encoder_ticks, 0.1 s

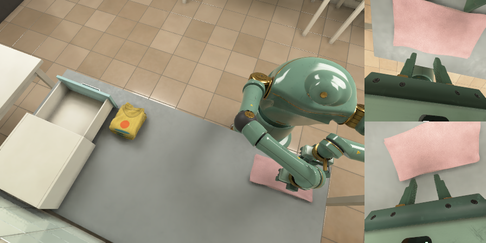R joints 138 8 -91 72 -110 127 20, 586 -14 128, -6 0 -100, -2 100 0, 40. L joints 151 24 -94 112 153 -106 120, 474 55 122, 10 0 -100, 1 -100 0, 40. Torso joints 77. Base. Camera 850 -359 1060, -35 -16 -92, -38 93 -2
3623,2143,1016,2863,798,3488,2274,40,3765,2317,973,3319,3785,841,3417,40,77,0,0,2048

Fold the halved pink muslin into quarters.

3592,2132,1022,2875,790,3459,2311,40,3736,2297,967,3329,3739,873,3428,40,77,0,0,2048
